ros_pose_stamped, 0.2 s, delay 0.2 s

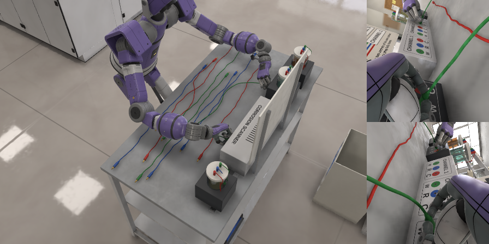R 629 -209 42, 61 15 -78, 3 98 21, 0, tips 19 36 105, 19 57 107, 6 45 63, -10 43 56. L 628 205 40, 61 -13 -78, -7 97 -21, 0, tips 16 -36 104, 19 -55 107, 6 -45 63, -10 -43 56. Base. Camera 1019 -1069 1331, -38 50 -78, 82 57 -3
right_pose: {position: {x: 0.6294, y: -0.2091, z: 0.0416}, orientation: {x: 0.047, y: 0.942, z: 0.094, w: 0.320}}
right_gripper: {position: 0.0000}
right_thumb: {thumb_x: 0.0190, thumb_y: 0.0359, thumb_z: 0.1051}
right_index: {index_x: 0.0193, index_y: 0.0565, index_z: 0.1071}
right_middle: {middle_x: 0.0063, middle_y: 0.0452, middle_z: 0.0631}
right_ring: {ring_x: -0.0100, ring_y: 0.0427, ring_z: 0.0556}
left_pose: {position: {x: 0.6275, y: 0.2053, z: 0.0397}, orientation: {x: -0.067, y: 0.942, z: -0.090, w: 0.317}}
left_gripper: {position: 0.0000}
left_thumb: {thumb_x: 0.0160, thumb_y: -0.0363, thumb_z: 0.1042}
left_index: {index_x: 0.0192, index_y: -0.0554, index_z: 0.1071}
left_middle: {middle_x: 0.0065, middle_y: -0.0446, middle_z: 0.0629}
left_ring: {ring_x: -0.0101, ring_y: -0.0432, ring_z: 0.0560}
base: {forward: 0.0000, left: 0.0000, turn_left: 0.000}

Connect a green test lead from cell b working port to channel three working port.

right_pose: {position: {x: 0.6408, y: -0.2112, z: 0.0426}, orientation: {x: 0.051, y: 0.941, z: 0.092, w: 0.322}}
right_gripper: {position: 0.0005}
right_thumb: {thumb_x: 0.0208, thumb_y: 0.0569, thumb_z: 0.0923}
right_index: {index_x: 0.0233, index_y: 0.0365, index_z: 0.0931}
right_middle: {middle_x: 0.0063, middle_y: 0.0449, middle_z: 0.0634}
right_ring: {ring_x: -0.0100, ring_y: 0.0428, ring_z: 0.0556}
left_pose: {position: {x: 0.6391, y: 0.2063, z: 0.0428}, orientation: {x: -0.069, y: 0.940, z: -0.091, w: 0.321}}
left_thumb: {thumb_x: 0.0200, thumb_y: -0.0563, thumb_z: 0.0923}
left_index: {index_x: 0.0232, index_y: -0.0364, index_z: 0.0932}
left_middle: {middle_x: 0.0065, middle_y: -0.0447, middle_z: 0.0629}
left_ring: {ring_x: -0.0101, ring_y: -0.0433, ring_z: 0.0560}
base: {forward: 0.0002, left: 0.0000, turn_left: 0.000}
